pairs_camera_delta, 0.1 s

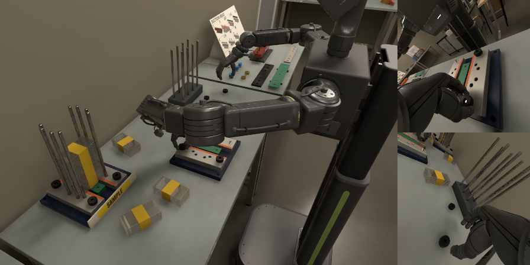R 140 -280 1356, -1 79 61, -97 14 -20, 45, tips 13 11 105, 17 69 105, 3 69 105, -11 69 102, -23 71 91. L -61 50 982, -1 79 62, -95 19 -26, 20, tips 14 -23 104, 20 -56 105, 5 -56 105, -8 -36 48, -18 -35 43. Base. Camera 691, 1 -79 -61

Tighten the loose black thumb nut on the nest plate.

R: position x=+0 y=+0 z=+0 grip=+1 thumb thumb_x=+0 thumb_y=+0 thumb_z=+0 index index_x=+0 index_y=+0 index_z=+0 middle middle_x=+0 middle_y=+0 middle_z=+0 ring ring_x=+0 ring_y=+1 ring_z=+0 little little_x=+0 little_y=+0 little_z=+0 | L: position x=+1 y=+0 z=+0 rotation rx=-0.5 ry=+0.1 rz=+0.1 grip=-15 thumb thumb_x=+0 thumb_y=-14 thumb_z=-4 index index_x=-1 index_y=+9 index_z=-3 middle middle_x=+0 middle_y=+6 middle_z=-2 ring ring_x=+0 ring_y=+0 ring_z=+0 little little_x=+0 little_y=+0 little_z=+0 | base forward=+0 left=+0 turn_left=+0.0
